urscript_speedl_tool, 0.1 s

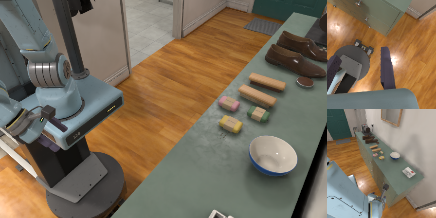R -287 539 427, 61 79 -9, 6 -17 -98, 72. Base. Camera 1555, 0 69 73, 100 0 0

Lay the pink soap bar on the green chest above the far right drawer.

speedl(in_tool([0.000, 0.000, 0.000, 0.00, 0.00, 0.00]), a=5)
rq_move(0)
set_base([0.203, 0.000, 0.00])
